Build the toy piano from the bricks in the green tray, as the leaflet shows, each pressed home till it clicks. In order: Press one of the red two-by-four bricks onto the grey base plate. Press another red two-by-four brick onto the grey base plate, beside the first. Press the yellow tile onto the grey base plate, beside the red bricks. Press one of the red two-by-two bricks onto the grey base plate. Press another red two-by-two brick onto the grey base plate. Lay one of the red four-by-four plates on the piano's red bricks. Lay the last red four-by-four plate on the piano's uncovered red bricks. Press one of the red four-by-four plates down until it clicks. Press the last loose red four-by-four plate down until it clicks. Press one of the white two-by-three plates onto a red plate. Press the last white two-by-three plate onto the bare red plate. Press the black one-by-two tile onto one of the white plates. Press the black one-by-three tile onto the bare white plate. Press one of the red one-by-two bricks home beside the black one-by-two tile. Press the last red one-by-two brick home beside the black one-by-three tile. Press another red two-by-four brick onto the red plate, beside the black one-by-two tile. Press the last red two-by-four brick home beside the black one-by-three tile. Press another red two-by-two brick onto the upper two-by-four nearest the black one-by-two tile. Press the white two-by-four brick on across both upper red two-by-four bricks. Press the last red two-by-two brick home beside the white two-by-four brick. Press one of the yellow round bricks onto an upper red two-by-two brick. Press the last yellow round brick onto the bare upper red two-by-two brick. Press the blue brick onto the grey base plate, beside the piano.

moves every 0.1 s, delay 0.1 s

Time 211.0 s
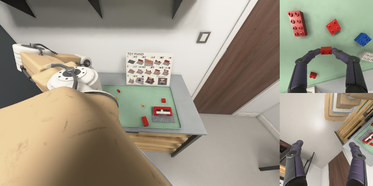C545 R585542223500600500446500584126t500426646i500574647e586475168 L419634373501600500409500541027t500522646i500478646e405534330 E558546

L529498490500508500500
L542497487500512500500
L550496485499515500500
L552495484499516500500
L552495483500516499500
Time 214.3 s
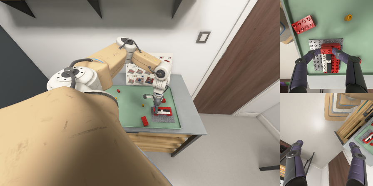C545 R585542223500600500446500584126t500426646i500574647e585475168 L527631343500600498503502600027t500522646i500478646e483537360 E558546

hold
L500500499
L499501499
L499501499
L499501499
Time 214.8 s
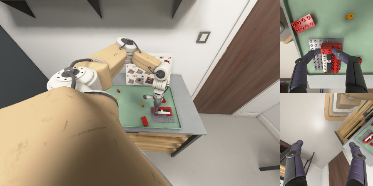C545 R585542223500600500446500584126t500426646i500574647e585475168 L527632343501600498503502600027t500522646i500478646e482538360 E558546

hold
L499500499
hold
hold
L500499499t500496499i500506498
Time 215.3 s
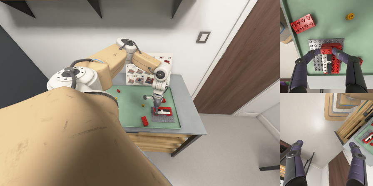C545 R585542223500600500446500584126t500426646i500574647e585475168 L527632343501600498503502600027t500522646i500478646e482538360 E558546

L500498499t500499500i500502500
Lt500501500i500499500
L499497499t500503500i500497500
L499492499t500504500i500496500
L499488498
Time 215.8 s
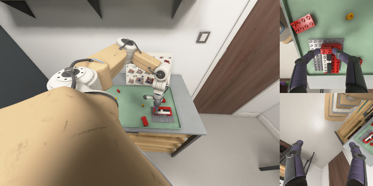C545 R585542223500600500446500584126t500426646i500574647e585475168 L527632343501600498503502600032t500524646i500476646e482537360 E558546

L500486497501500500500
L500487496502500501500t500501500
L500492488t500501500i500499500
L500496482t500501500e512496497
L500499483e510495497
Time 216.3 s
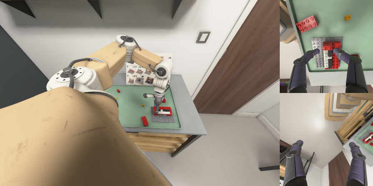C545 R585542223500600500446500584126t500426646i500574647e585475168 L527627340500600500503500600037t500527646i500473647e485534359 E558546

L500500488e510496497
L499503494e506500498
L499505498
L499505499
L499504499
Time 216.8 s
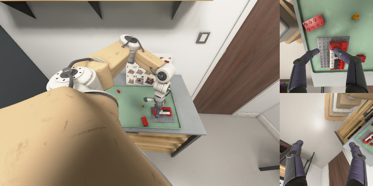C545 R585543223500600500446500584126t500426646i500574647e586476168 L527629336500600500503500600037t500527646i500473647e487535359 E558546

L499504499
L499504499t500502501
hold
Lt500503501
hold
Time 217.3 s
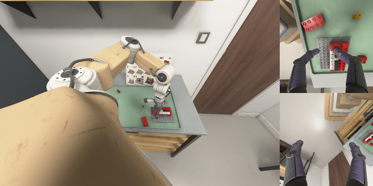C545 R585543223500600500446500584126t500426646i500574647e586476168 L528631336500600501503499600037t500526645i500473647e487536359 E558546

Lt500504501
hold
L499496499t500504502
L499488500t500504502
L499480500t500503501
L499476499t500499500e498482500
L499483498t500498499
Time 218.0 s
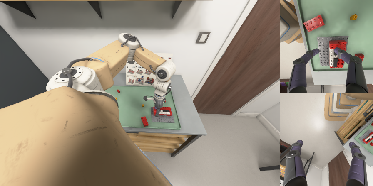C545 R584543223500600500446500584126t500426646i500574647e585475168 L527623336500600500503500600041t500530647i500473647e486530359 E558546

hold
hold
hold
hold
L489499508500497500500t500503500i500496500
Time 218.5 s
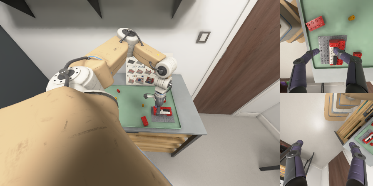C545 R585542223500600500446500584126t500426646i500574647e585475168 L527621336500600500503500600039t500528646i500473647e486529359 E558546

L477500518500494500500
L466502528500492500500
L459503533500490500500
L457504536500489500500
L458504536501489500500
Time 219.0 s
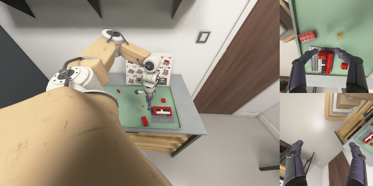C545 R584542223500600500446500584126t500426646i500574647e585475168 L510623351500600499488501599045t500531646i500469647e463531362 E558546

L458504535501489500500
L458504534501489500500
L458505534501489501500
L459505534501489501500
L459506535501489500500
